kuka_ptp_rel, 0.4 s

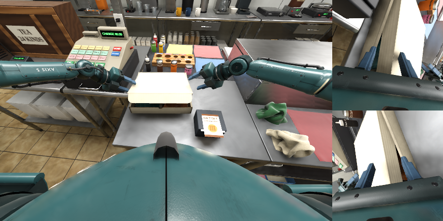R joints 84 52 -94 97 94 -37 -118, 567 -150 134, 43 56 -71, -20 -70 -68, 62. L joints 100 52 -122 90 -50 27 28, 571 193 109, 39 -59 -71, 15 -72 68, 54. Torso joints 435. Base. Head 0 52. Camera 104 0 495, 62 0 -79, 0 -100 0

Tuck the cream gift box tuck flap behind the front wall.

R: PTP_REL {A1 5.57, A2 2.52, A3 -3.88, A4 12.44, A5 -15.34, A6 4.00, A7 24.93}
R: GRIP(58.4)
L: PTP_REL {A1 0.95, A2 0.13, A3 -0.16, A4 0.28, A5 -0.07, A6 0.54, A7 0.59}
SET_torso({t1 -6.4})
